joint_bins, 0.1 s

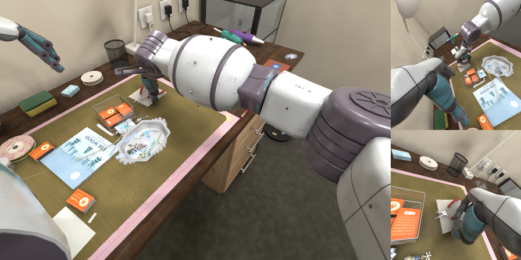R joints 115 -19 -93 71 55 -59 44, 608 528 5, 0 0 -100, 58 81 0, 0, tips 24 46 133, 27 67 136, 9 56 79. L joints -8 47 89 133 89 -98 0, 316 601 210, 0 0 -100, -100 0 0, 119, tips 21 14 152, 30 -130 154, 6 -130 154. Torso joints 280. Camera 240 48 475, 53 41 -74, 61 -79 0

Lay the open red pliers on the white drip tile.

128 128 128 128 128 128 128 0 128 127 129 128 128 128 128 128 128 128 128 128 128 128 128 128 255 128 128 128 128 128 128 128 128 128 128
